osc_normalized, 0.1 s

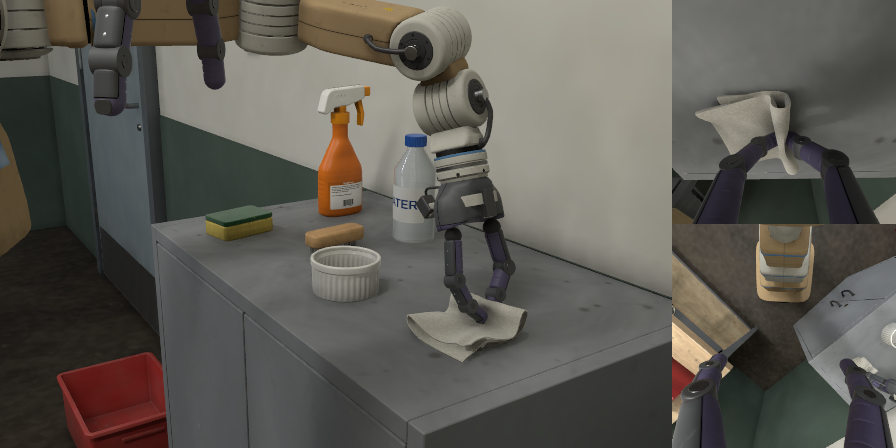R 347 13 307, 0 0 -100, 0 100 0, 126, tips 0 -74 146, 0 74 147. L 551 352 24, 23 -21 -95, 68 73 0, 1, tips 0 8 147, 0 -10 148. Camera 561 -423 349, -22 93 -28, 97 23 0

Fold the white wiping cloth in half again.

[0.000, 0.000, 0.000, 0.000, 0.000, 0.000, -1.00, 0.000, 0.000, 0.000, 0.000, 0.000, 0.000, 0.000, 0.000, 0.000, 0.000, 0.000, 0.000, 0.43, 0.000, 0.083, -0.001, 0.000, -0.086, -0.001]
